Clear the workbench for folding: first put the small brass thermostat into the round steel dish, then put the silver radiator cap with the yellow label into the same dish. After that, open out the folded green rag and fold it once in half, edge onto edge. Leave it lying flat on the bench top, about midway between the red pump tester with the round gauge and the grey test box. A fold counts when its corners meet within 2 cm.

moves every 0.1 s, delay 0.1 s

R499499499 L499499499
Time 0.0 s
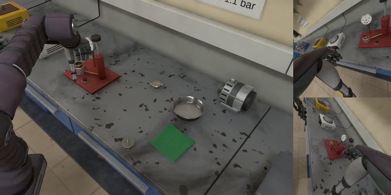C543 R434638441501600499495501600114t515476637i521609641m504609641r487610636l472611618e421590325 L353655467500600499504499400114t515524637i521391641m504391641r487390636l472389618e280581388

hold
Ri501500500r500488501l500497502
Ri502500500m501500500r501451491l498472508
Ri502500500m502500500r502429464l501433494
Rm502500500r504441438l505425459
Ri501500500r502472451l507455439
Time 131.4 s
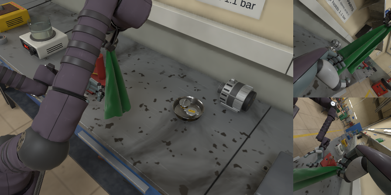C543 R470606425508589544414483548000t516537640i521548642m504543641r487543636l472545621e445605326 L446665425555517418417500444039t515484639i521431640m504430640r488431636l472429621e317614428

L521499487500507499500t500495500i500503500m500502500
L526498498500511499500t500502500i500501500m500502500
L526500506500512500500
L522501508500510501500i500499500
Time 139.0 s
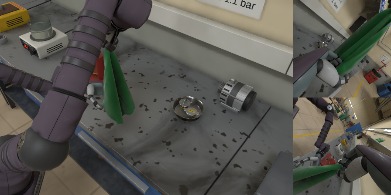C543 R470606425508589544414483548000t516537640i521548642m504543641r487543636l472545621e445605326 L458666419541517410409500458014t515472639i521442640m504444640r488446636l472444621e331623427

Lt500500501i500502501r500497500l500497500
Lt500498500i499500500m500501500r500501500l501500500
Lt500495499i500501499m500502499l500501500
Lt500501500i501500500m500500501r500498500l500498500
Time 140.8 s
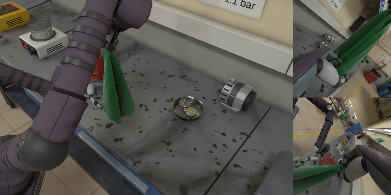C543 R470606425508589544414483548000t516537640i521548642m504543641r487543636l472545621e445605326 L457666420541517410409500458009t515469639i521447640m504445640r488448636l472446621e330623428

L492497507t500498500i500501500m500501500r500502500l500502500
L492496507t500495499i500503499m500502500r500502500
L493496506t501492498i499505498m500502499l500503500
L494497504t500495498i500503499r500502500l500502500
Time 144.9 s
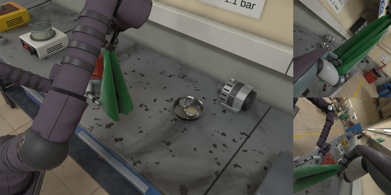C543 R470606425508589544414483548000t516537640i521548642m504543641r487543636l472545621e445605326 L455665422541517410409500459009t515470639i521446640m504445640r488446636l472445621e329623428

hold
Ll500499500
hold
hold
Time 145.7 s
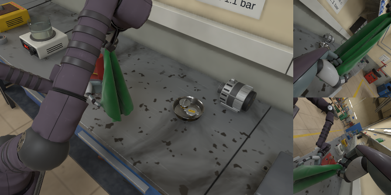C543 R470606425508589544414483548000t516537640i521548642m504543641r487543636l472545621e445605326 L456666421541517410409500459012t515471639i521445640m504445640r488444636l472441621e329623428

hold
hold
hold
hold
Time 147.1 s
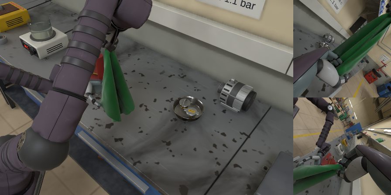C543 R470606425508589544414483548000t516537640i521548642m504543641r487543636l472545621e445605326 L456666422541517410409500459012t515471639i521445640m504445640r488444636l472441621e329623428

hold
hold
hold
hold
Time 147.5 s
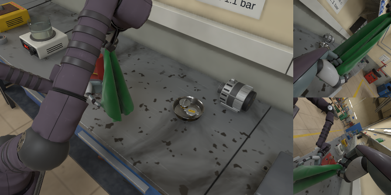C543 R470606425508589544414483548000t516537640i521548642m504543641r487543636l472545621e445605326 L456666422541517410409500459012t515471639i521445640m504445640r488444636l472441621e329623428

hold
Lt500497500i500504500m500504500r500505500l500505500
Lm500505500
Lt500497501i500504500m500505500r500505500l500505500
Lt500497501i500504500m500505500r500505500l500506500
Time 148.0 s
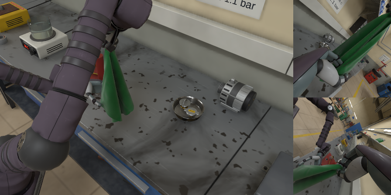C543 R470606425508589544414483548000t516537640i521548642m504543641r487543636l472545621e445605326 L456666422541517410409500459005t515469639i521449640m504449640r487449636l472446621e329623428

Lt500497500i500504500m500505500r500505500
Lt500495500i500504500m500505500r500505500l500506500
Lt500495500i500505500m500505500r500505500l500505500
Lt500495500i500505500m500505500r500504500
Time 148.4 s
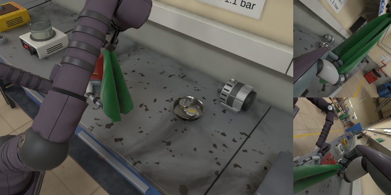C543 R470606425508589544414483548000t516537640i521548642m504543641r487543636l472545621e445605326 L456666422541517410409500459000t515466640i521452641m504455641r487455636l472453621e329623428

Lt500493499i500506499
Lt500493498i500504498m500502498
Lt501488497i499506497m501504498
Lt501487496
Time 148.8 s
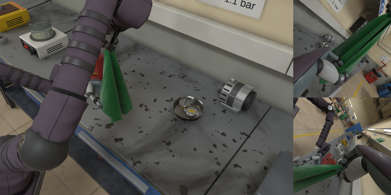C543 R470606425508589544414483548000t516537640i521548642m504543641r487543636l472545621e445605326 L456666422541517410409500459000t515466641i522453642m504455641r487458636l472455621e329623428

hold
Li499507497
hold
hold
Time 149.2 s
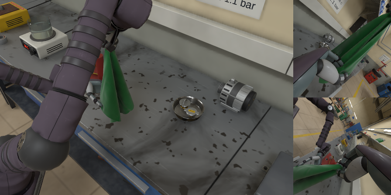C543 R470606425508589544414483548000t516537640i521548642m504543641r487543636l472545621e445605326 L456666422541517410409500459000t515466641i522453642m504455642r487458636l472455621e329623428

hold
hold
hold
hold
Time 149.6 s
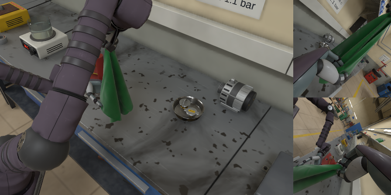C543 R470606425508589544414483548000t516537640i521548642m504543641r487543636l472545621e445605326 L456666422541517410409500459000t515466641i522453642m504455642r487458636l472455621e329623428

Le496507506
Le492511510
Le491514512
Re492492502
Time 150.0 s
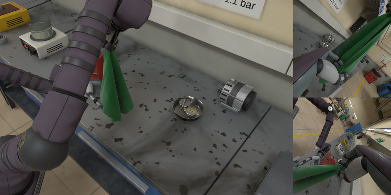C543 R470606425508589544414483548000t516537640i521548642m504543641r487543636l472545621e445605326 L456665421541517410409500459000t515466641i522453642m504455642r487458636l472455621e327625430

Re484484503
Re478478505
Re476477507
Re476477509
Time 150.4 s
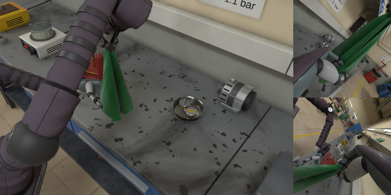C543 R470606425508589544414483548000t516537640i521548642m504543641r487543636l472545621e438599327 L456665422541517410409500459000t515466641i522453642m504455642r487458636l472455621e326626431

Re477478511
Re478479512
Re478481514
Re479482515
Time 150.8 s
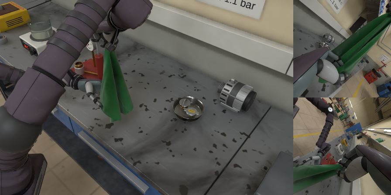C543 R470606425508589544414483548000t516537640i521548642m504543641r487543636l472545621e431592330 L456666422541517410409500459000t515466641i522453642m504455642r487458636l472455621e326626431

Re480483516
Re481484517
R499499498500502501500 L497497500502499500500
R500499496499506501500e487493503 L494495503505498500500
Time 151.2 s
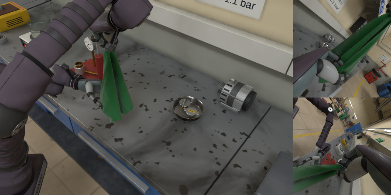C543 R470606425508589544414483549000t516537640i521548642m504543641r487543636l472545621e424587335 L456666422541518410409500458000t515466641i522453642m504455642r487458636l472455621e326626431

R502498492499511502500e488496494 L490491506508497500500
R503498489498515503500 L486488508511497501500
R503499487499518503500 L483486510513496501500
R502500485499520503500 L481485510515495501500
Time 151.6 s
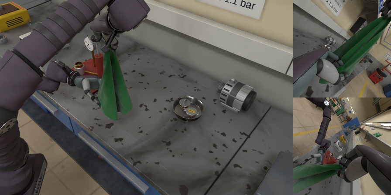C543 R471606422511590542423482561000t516537640i521548642m504543641r487543636l472545621e420586332 L452663425544527414411504455000t515466641i522453642m504455642r487458636l472455621e322620430

R501501484498522504500 L480484510516495501500
R501501484498523504500 L479482509517495501500
R501502484499522504500 L479482509518494502500
R501503483500520505500 L479481507519493503500
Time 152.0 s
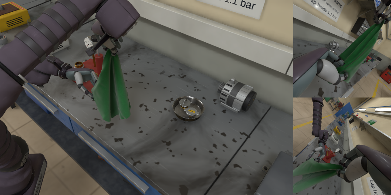C543 R472607417517592536442480579000t516537640i521548642m504543641r487543636l472545621e412586326 L446658429549543424413512451000t515466641i522453642m504455642r487458636l472455621e313611427

R500506481500519505500 L479480506519492504500e474469481
R500509479501518506500 L479479504520491505500e474469478
R500513478501517506500 L479479503520491506500e475470476
R501517478502517506500 L479479503521491506500
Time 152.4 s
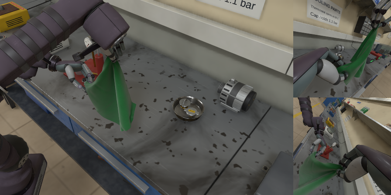C543 R473610410518593533461476589000t516537640i521548642m504543641r487543636l472545621e404587321 L440653431553561441418519447000t515466641i522453642m504455642r487458636l472455621e304601420

R502520480502516506500 L481480502521491506500
R501522481502516507500 L482482502521490506500
R501523482502517507500 L483485500520490506500m500505497
R500524482501517507500 L483489500520490506500
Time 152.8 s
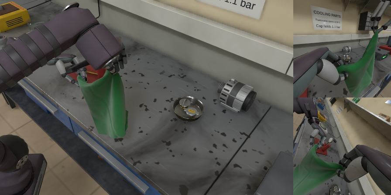C543 R473617404517593532480472594000t516537640i521548642m504543641r487543636l472545621e396588317 L434648433554576463422527443000t515466641i522453642m504455642r487458636l472455621e296594414

R499524483502516506500 L483492498520490506500
R497525484503515506500 L484495498520490507500
R496527485504515506500e474503496 L485496497520489507500
R495529486505515506500 L487499496520489508500
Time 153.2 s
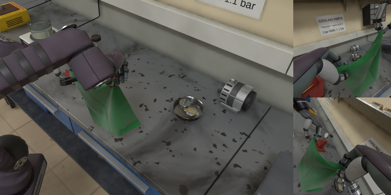C543 R473626399516594532499468595000t516537640i521548642m504543641r487543636l472545621e388589315 L429646434551585487427535441000t515466641i522453642m504456642r487458636l472455621e289595415

R493531487505514506500 L488501496519489508500
R491532486505514506500 L489503496519489508500
R490532487505513506500e475504498 L489504496518489507500
R490530489505512506500e477502501 L490505496516490507500
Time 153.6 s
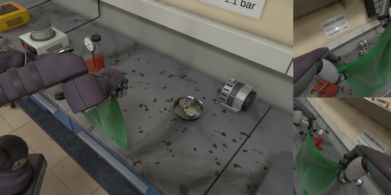C543 R471636395514593535517463591000t516537640i521548642m504543641r487543636l472545621e379590313 L425648434543589512431541441000t515466641i522453642m504456642r487458636l472455621e291591410

R491527493504510505500e480499506 L492505497514491506500
R493523495503509504500e485499506 L495506498512492505500
R495517497502506503500e490499505 L497504499509495504500
L498503499505497502500
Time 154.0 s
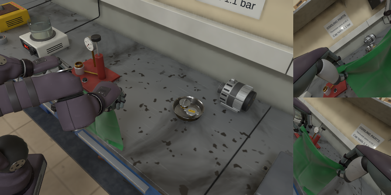C543 R468644393513592537528460587000t516537640i521548642m504543641r487543636l472545621e374590315 L423649434536589529434546441000t515466641i522453642m504456642r487458636l472455621e294589407

hold
R499500500500501500500
hold
hold
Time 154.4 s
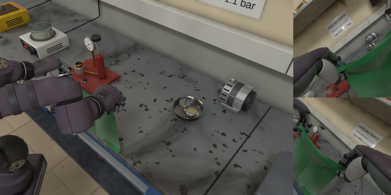C543 R468645393513592537530460587000t516537640i521548642m504543641r487543636l472545621e373590315 L423650434535588531434547441000t515466641i522453642m504456642r487458636l472455621e295589407

hold
hold
hold
hold
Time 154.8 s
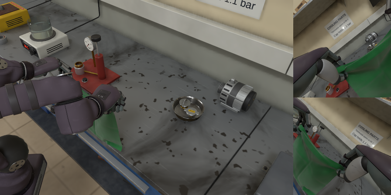C543 R468645393513592537530460587000t516537640i521548642m504543641r487543636l472545621e373590316 L423650434535588531434547441000t515466641i522453642m504456642r487458636l472455621e295589407

hold
hold
hold
hold
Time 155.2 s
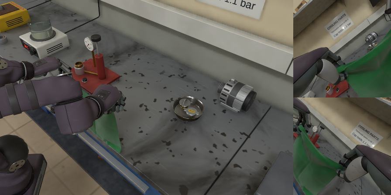C543 R468645393513592537530460587000t516537640i521548642m504543641r487543636l472545621e373590315 L423650434535588531434547441000t515466641i522453642m504456642r487458636l472455621e295589407

hold
hold
hold
hold
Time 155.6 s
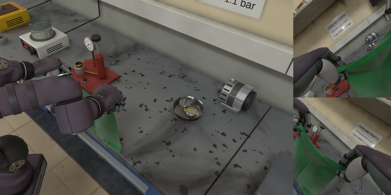C543 R468645393513592537530460587000t516537640i521548642m504543641r487543636l472545621e373590315 L423650434535588531434547441000t515466641i522453642m504456642r487458636l472455621e295589407

hold
hold
hold
hold
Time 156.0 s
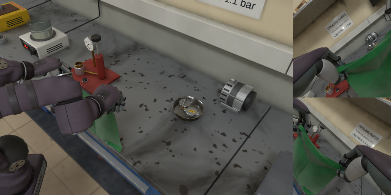C543 R468645393513592537530460587000t516537640i521548642m504543641r487543636l472545621e373590315 L423650434535588531434547441000t515466641i522453642m504456642r487458636l472455621e295589407

hold
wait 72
R499500501 L499500501
R504504505499501500500 L503503508
R510508511498502500500 L508508516499500501500
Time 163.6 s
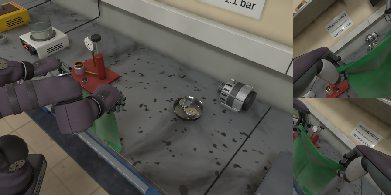C543 R469646393514592537530461587000t516537640i521548642m504543641r487543636l472545621e374590316 L423650435535588531434547441000t515466641i522453642m504456642r487458636l472455621e295589407

R518515520497504501500 L515514524
R523520527496506502500 L520518528499500501500
R527524532495507502500 L523523531
R528527535493507502500 L524526531
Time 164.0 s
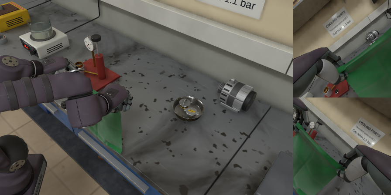C543 R476652401513594532536465587000t516537640i521548642m504543641r487543636l472545621e383585322 L429655443534589530434545440000t515466641i522453642m504456642r487458636l472455621e301595414

R527531536492507503500 L524529532499501500500
R525534535492507503500 L523532532499501501500
R524536533493506503500 L523533532499501501500
R524536531493506503500 L524533531499501501500
